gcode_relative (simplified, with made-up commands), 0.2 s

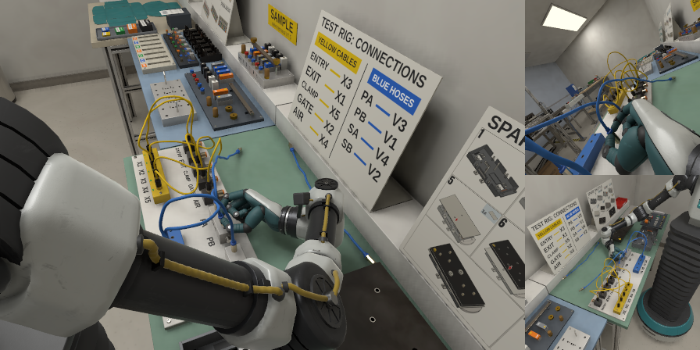R 383 -287 918, -22 93 -29, 95 27 17, 1, tips 20 35 107, 19 56 107, 6 45 62, -10 44 55, -22 42 50. Base. Camera -151 -354 1480, 77 -4 -64, -5 -100 0

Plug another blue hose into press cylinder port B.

G91 G1 X0.3 Y0.4 Z-2.5 A0.0 B0.0 C0.0 S0.0
